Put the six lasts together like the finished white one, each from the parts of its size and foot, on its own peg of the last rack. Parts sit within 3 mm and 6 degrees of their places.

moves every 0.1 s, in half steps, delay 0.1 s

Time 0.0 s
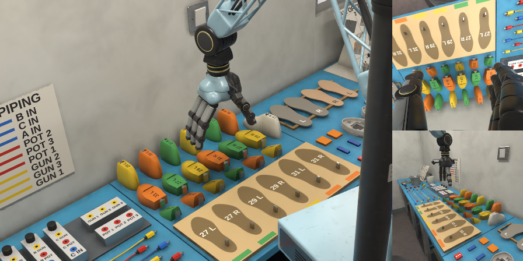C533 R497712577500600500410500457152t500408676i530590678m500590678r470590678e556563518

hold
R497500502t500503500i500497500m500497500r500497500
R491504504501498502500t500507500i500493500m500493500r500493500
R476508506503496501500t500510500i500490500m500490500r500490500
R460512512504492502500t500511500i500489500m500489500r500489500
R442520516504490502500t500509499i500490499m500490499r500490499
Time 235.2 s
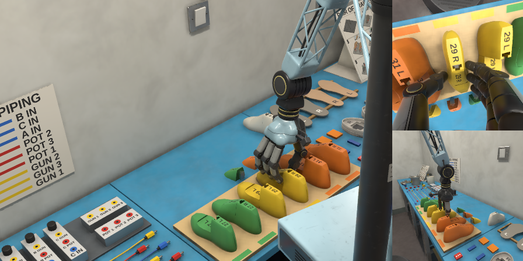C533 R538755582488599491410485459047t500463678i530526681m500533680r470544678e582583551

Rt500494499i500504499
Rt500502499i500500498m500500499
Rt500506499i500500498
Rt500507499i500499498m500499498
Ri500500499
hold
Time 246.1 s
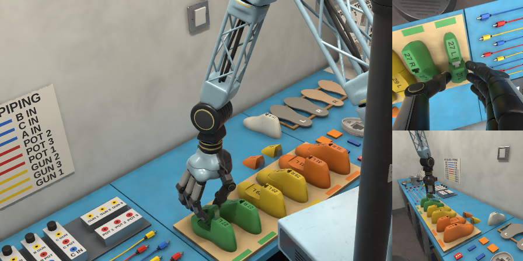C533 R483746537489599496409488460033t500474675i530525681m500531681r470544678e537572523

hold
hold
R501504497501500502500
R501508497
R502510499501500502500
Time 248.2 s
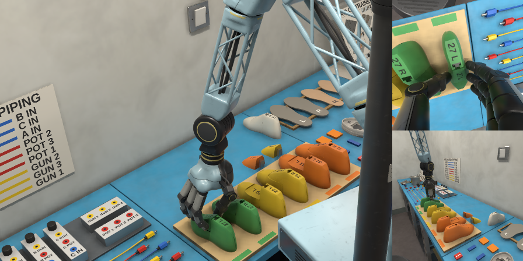C533 R483754537488599497409488460033t500474675i530525681m500531681r470544678e531577526

R500510500
Rt500498501
Rt500497501
Rt500496502
R503508501
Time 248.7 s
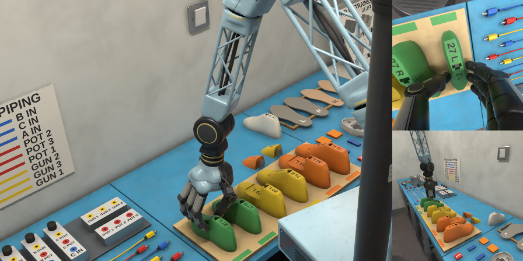C533 R482755536488599496409487460034t500472676i530524681m500530680r470544678e531578527

Rt500502501m500493499
Rt500507500i499493498
R504502500
hold
R503502501t500507497
Rt500508495
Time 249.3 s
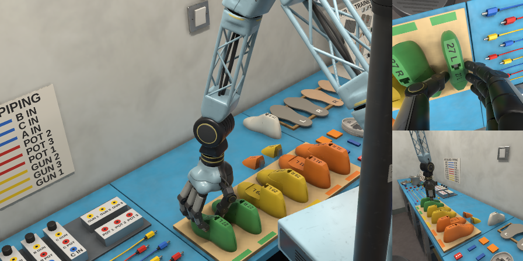C533 R483755537488599497409488460035t500470678i530523681m500528680r470544678e531578526

hold
Rt500510495
Rt500491498i500509500m500510500
Rt500487499i500508500
Rt500483501m500510501
Rt500488502i500507500m500509500
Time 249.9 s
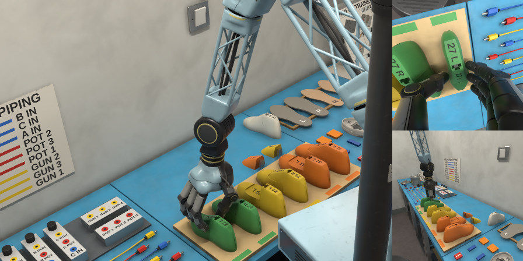C533 R483755537488599497409487460045t500466675i530528681m500534680r470544678e531578527

R500500500t500498502i500504499m500506499
Rt500504500i500503498m500504498
hold
hold
Rt500502500i500501499m500500499
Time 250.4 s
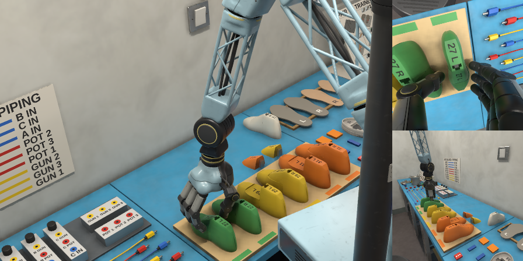C533 R483755537488599497409488460060t500459676i530534679m500542679r470544678e530578526

hold
Rt500501500
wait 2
R500492500
R500484500
R500470500
R499458503
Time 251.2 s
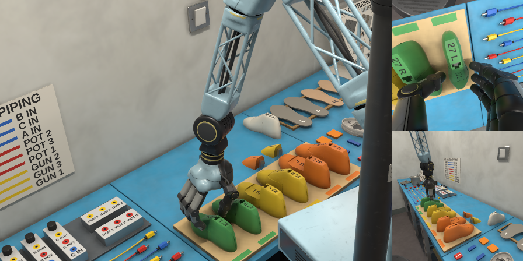C533 R483753537488599497409488460058t500461676i530535678m500542678r470544678e531577526

R504446514
R514444529
R526466559
R538492585499498498500e540506536
R543506596
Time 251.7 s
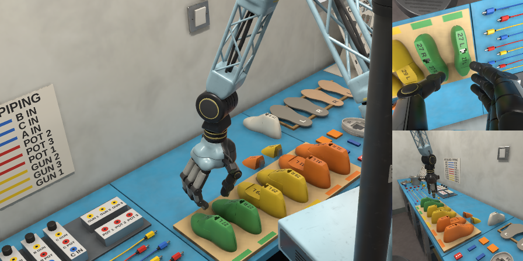C533 R487742546488599497409488460058t500461676i530535678m500542678r470544678e543570524

R545504595501498497500
R545504592502498496500
R543506592
R543506592501498497500
R545506592
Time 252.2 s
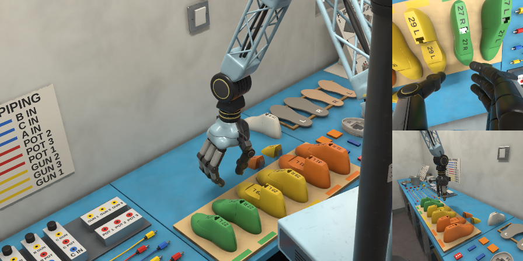C533 R499743571491599497410490458058t500461676i530535678m500542678r470544678e553575536

R544506593503498498500
R542502594503498498500
R542500594502498496500
R542502594
R539506594501498497500
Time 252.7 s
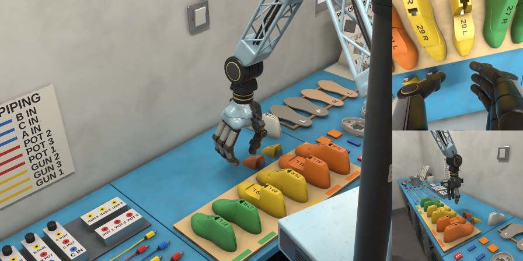C533 R511744596493600497410493456058t500461676i530535678m500542678r470544678e562581546

R538510592502498496500
R534524578503498498500
R527538556503498498500
R518544538
R509542525503498498500
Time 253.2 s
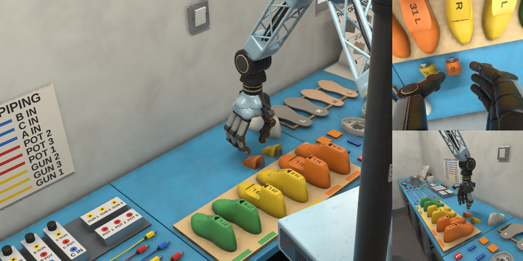C533 R520750616495600498411495454058t500461676i530535678m500542678r470544678e567591557

R506532513502498496500
R502520506
R499508503502498499500
hold
hold
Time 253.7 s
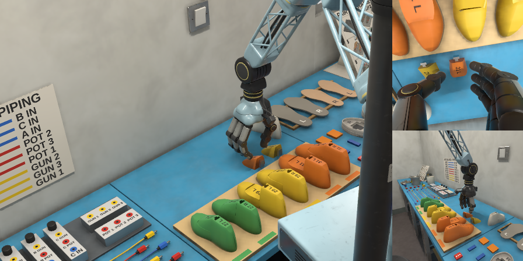C533 R521756619497600499412497453058t500461676i530535678m500542678r470544678e565597561

hold
R500504500
R500508500
R500516500
R499522498
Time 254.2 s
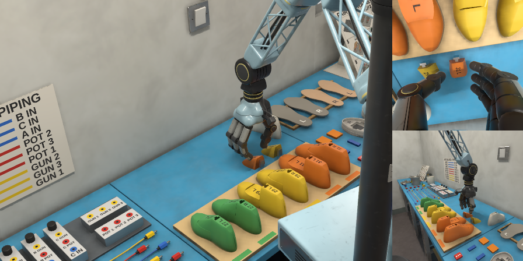C533 R520757619497600499412497453058t500461676i530535678m500542678r470544678e565597561

R499526498
R499526498
R502526499
R502524499
R500520500
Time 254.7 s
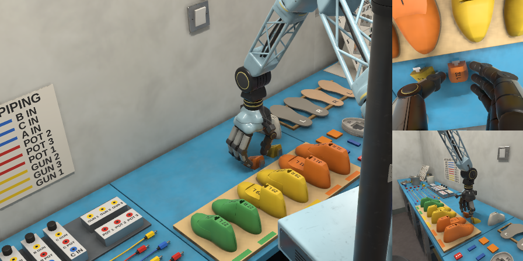C533 R520764619497600499412497453058t500461676i530535678m500542678r470544678e563602564

R498512501
hold
hold
hold
Rt500512500i500492501m500491501
hold
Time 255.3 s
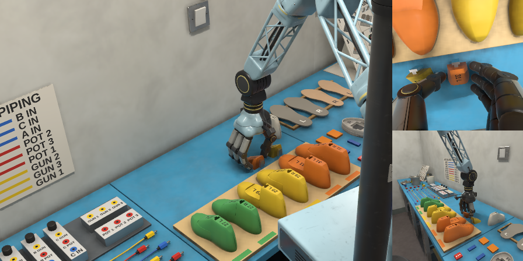C533 R520767619497600499412497453058t500461676i530534678m500542678r470544678e563604565

Rt500511500i500492500m500491500
Rt500506500i500491499m500490499
Rt500508500i500489499m500489499
Rt500510499
Rt500514497i500491498
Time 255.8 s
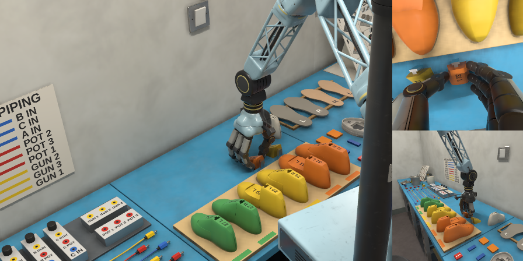C533 R520766619497600499412497453040t500469677i530527680m500532679r470544678e563603565

Rt500517495
Rt500520493m500492498
Rt500521492
hold
hold
R499498498
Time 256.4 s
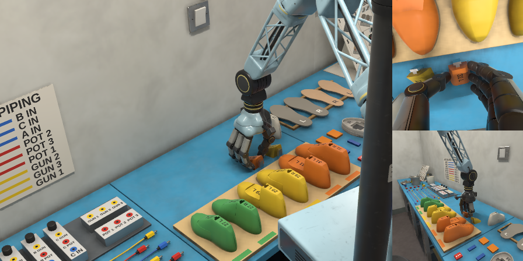C533 R520766619497600499412497453038t500473676i530529680m500535680r470544678e563603565

R499490498
R499486498
R498484501
hold
hold
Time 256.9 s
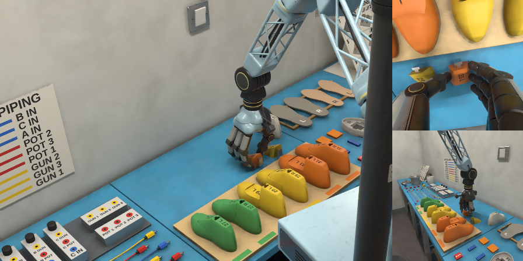C533 R520764619497600499412497453037t500475675i530530681m500536680r470544678e563602564

R500500500
hold
R500498500
R502492499
R502484499
R502472499498502501500
R500460500
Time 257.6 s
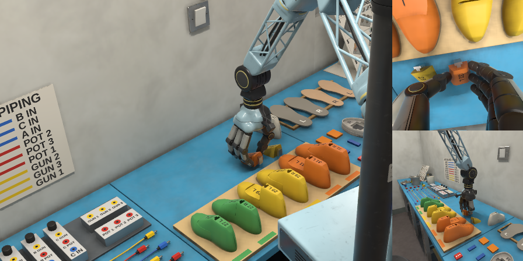C533 R520762619497600499412497453037t500475675i530531681m500536680r470544678e564600563

R502446499499502503500
R507436496499502503500
R533440488498504504500
R560452478
R579468470498502504500
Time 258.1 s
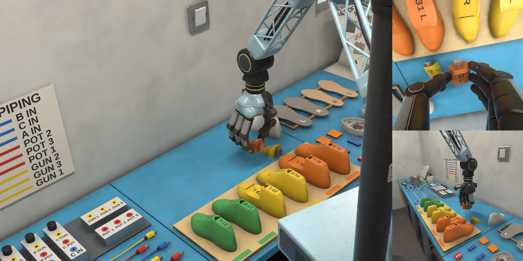C533 R523748617495600498411495455037t500475675i530531681m500536680r470544678e570591557

R586478463498504504500
R589488461496504505500
R584492457
R572498456498502504500
R557502459498504504500
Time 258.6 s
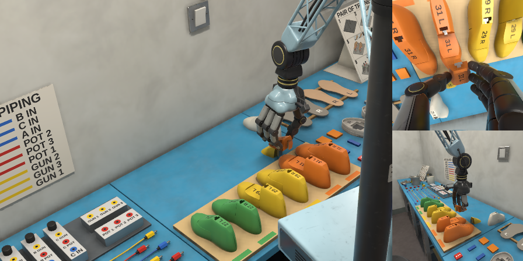C533 R545743608491600497410491457037t500475675i530531681m500536680r470544678e587582550

R545504463
R534502471
R522500479498500501500
R515500486
hold
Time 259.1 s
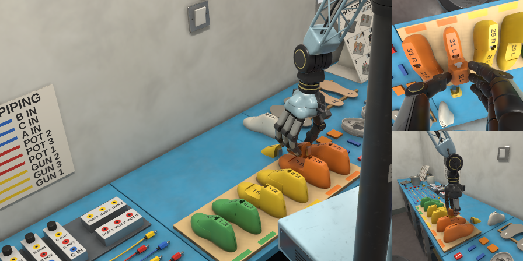C533 R556743599489599497410488459037t500475675i530531681m500536680r470544678e595578545

hold
hold
hold
R502502499
hold
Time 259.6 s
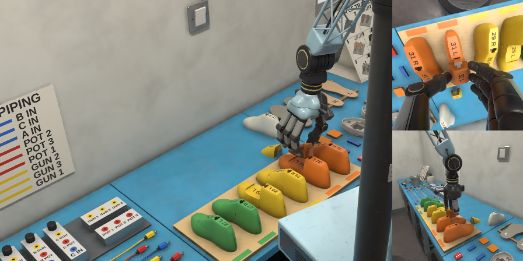C533 R557743598489599496410488459037t500475675i530531681m500536680r470544678e596578545

R500502500500502500500
R500502500
hold
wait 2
R498500501
R498502501
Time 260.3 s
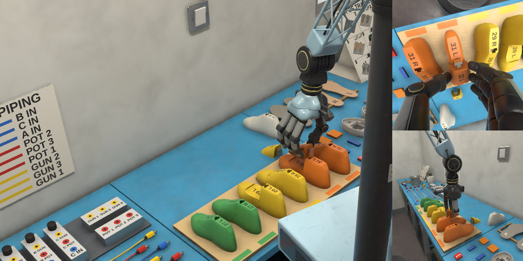C533 R557744598489599496409488460037t500475675i530531681m500536680r470544678e596578545

hold
R499502498
R501504497
R502506499
R500504500
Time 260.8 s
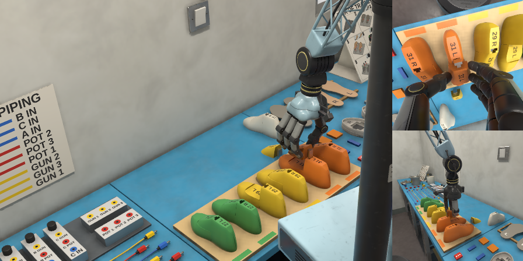C533 R557745598489599496409488460037t500475675i530531681m500536680r470544678e596579546

R498502501
R500502500
R500504500
hold
hold
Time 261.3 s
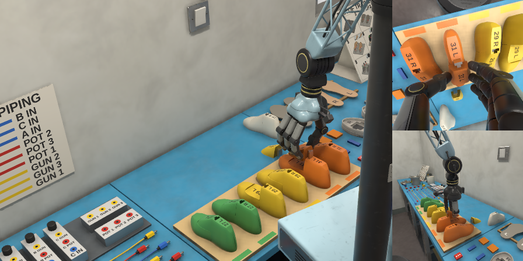C533 R557746598489599496409488460037t500475675i530531681m500536680r470544678e595579547

hold
R502502499
R502508499500498500500
R500512500
R500512500
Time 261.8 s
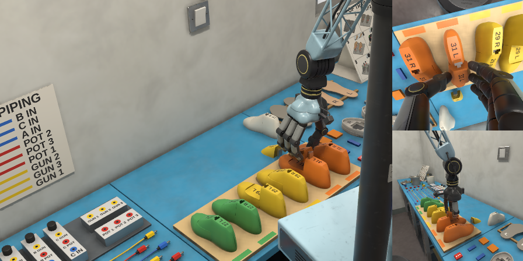C533 R557747598489599496410488459037t500475675i530531681m500536680r470544678e595580547

R500510500
R500510500
R502512499
R502510499
R502506499
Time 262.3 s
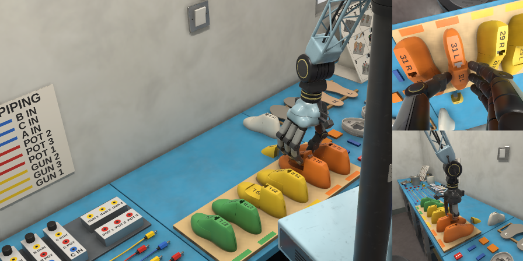C533 R557750598489599496410488459037t500475675i530531681m500536680r470544678e595582549

hold
hold
hold
R500506500
R500512500
R500514500
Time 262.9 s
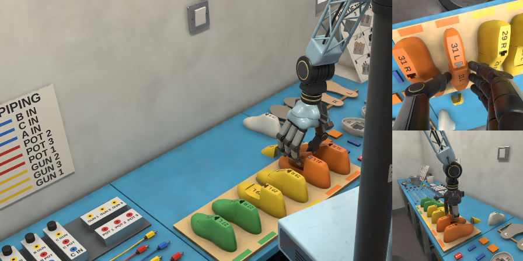C533 R557752598489599496410488459037t500475675i530531681m500536680r470544678e595583550

R500514500
R500512500
R500510500
R500510500
R500512500t500496502
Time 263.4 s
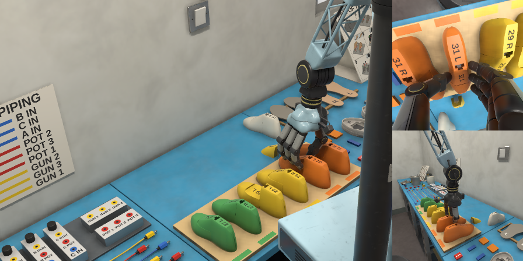C533 R557755598489599496410488459037t500475675i530531681m500536680r470544678e595585552

R500512500t500494502
R499512498500500500500t500492503
R500512500t500494502
Rt500499501m500492499
Rt500506499i499491498
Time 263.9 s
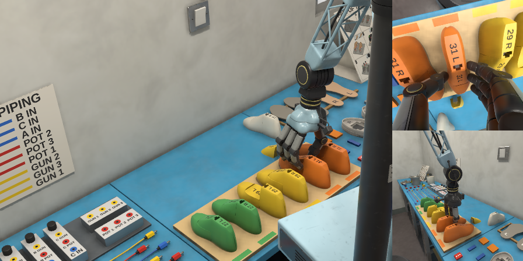C533 R556755598488599496410487459042t500467678i530527679m500532678r470544678e595586553

R506508501
R506506501
Rt500508497
Rt500512495
Rt500516494
Rt500519493
Rt500500497i500507500m500509500
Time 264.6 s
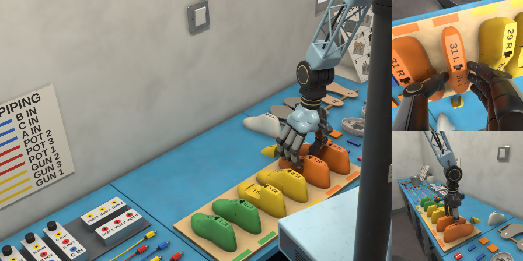C533 R556755598488599496409487460040t500470676i530528680m500533679r470544678e596586553

R503504501t500490498i500508500m500510500
Rt500488499i500508499m500510500
Rt500483501i500507499m500509500
Rt500492502i500501500m500502500
R500500500t500499502i500498500m500499500
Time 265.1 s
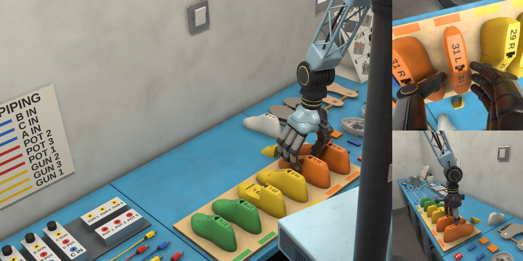C533 R557756598488599496410488459059t500461674i530537679m500544679r470544678e595586553

Rt500503501
Rt500504500i500498499
Rm500499499
Ri500499499
hold
Rt500501500
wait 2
